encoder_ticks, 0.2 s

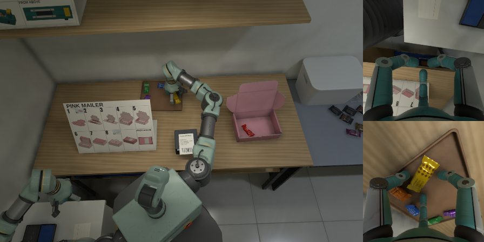R joints 81 57 -72 72 -140 122 77, 544 -469 22, 0 0 -100, 27 96 0, 66, tips 0 -41 147, 35 21 147, -36 20 147. L joints 106 57 -75 131 -114 133 120, 340 252 161, 0 0 -100, -1 100 0, 21, tips 0 18 132, 16 -10 133, -16 -9 133. Torso joints 242. Base. Camera -172 3 1192, 41 -29 -86, -64 -77 -4
2974,2691,1229,2864,456,3433,2930,66,0,-41,147,35,21,147,-36,20,147,3248,2694,1194,3533,754,3558,3411,21,0,18,132,16,-10,133,-16,-9,133,242,0,0,2048

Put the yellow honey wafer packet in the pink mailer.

2975,2687,1228,2857,455,3432,2927,46,0,-28,147,24,15,147,-25,14,147,3248,2694,1193,3533,754,3558,3411,20,0,17,132,16,-10,133,-16,-9,132,242,0,0,2048
